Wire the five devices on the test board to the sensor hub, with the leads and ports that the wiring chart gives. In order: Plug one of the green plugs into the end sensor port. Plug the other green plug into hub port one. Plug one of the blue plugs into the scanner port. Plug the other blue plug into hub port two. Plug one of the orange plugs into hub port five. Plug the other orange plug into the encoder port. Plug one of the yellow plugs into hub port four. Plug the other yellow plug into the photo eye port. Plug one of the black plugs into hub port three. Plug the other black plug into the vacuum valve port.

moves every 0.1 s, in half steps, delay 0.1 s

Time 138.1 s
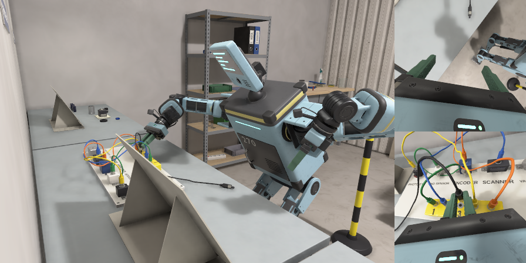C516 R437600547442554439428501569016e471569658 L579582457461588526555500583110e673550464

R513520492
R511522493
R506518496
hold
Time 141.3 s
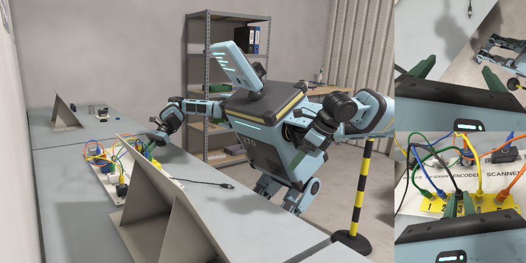C516 R440609546442555440428500569017e470572656 L579582457461588526555500583110e673550464

hold
hold
R504496506 L485498501500500500479
R514486515 L458496500
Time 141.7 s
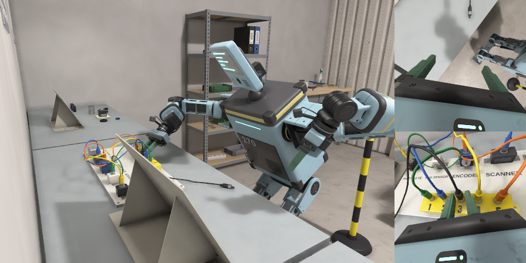C516 R440608547442555440428500569024e470572656 L578582457461588526555500583103e672550463

R519482519 L445496500501500498460
R516486516 L455496501501500498465
R513488513 L465496503498500499500
R513488513 L470496502
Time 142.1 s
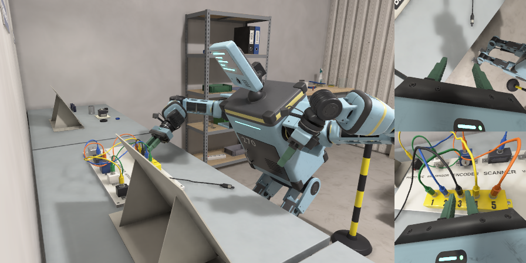C516 R443605550442555440428500569024e472571660 L568581457462589526555500583054e662555452

R513490513 L470498502e452554456
R511490512 L468498502
R511490510 L468498500
R513486513 L463498502499500497478e375622446
